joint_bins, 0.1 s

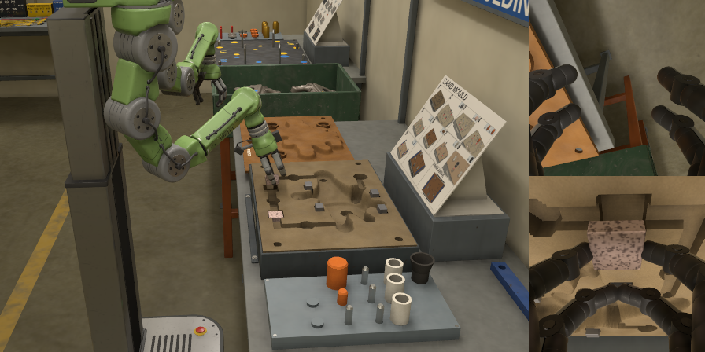R joints -42 -19 38 95 124 120 87, 415 21 133, 37 -1 -93, -1 100 -1, 34, tips 19 -25 146, 18 25 146, -18 7 141, -18 -6 140. L joints 72 -24 77 60 61 -150 -29, 201 561 195, 0 0 -100, -95 32 0, 63, tips 18 39 147, 18 -39 147, -18 -39 147, -18 39 146. Torso joints 799. Base. Camera 262 -1553 891, 6 90 -43, 100 -7 0

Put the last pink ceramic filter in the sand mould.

128 129 124 127 131 123 132 39 128 128 128 128 128 128 128 128 128 128 128 128 128 128 128 128 128 128 128 127 128 128 128 128 128 128 128 128 128 128 128 128 128 128 128 128
